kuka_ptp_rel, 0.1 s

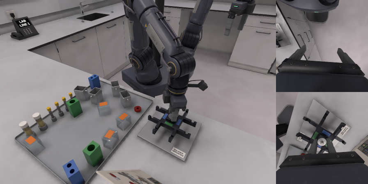R joints -8 17 -23 102 -15 58 118, 427 -324 1002, 0 0 -100, 83 -55 0, 31. L joints -45 7 -13 86 -15 98 32, 356 125 1226, 0 0 -100, 0 100 0, 110. Torso joints 530. Base. Camera 706 -691 1471, -64 46 -62, 60 80 -2

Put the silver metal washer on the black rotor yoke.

R: GRIP(43.8)
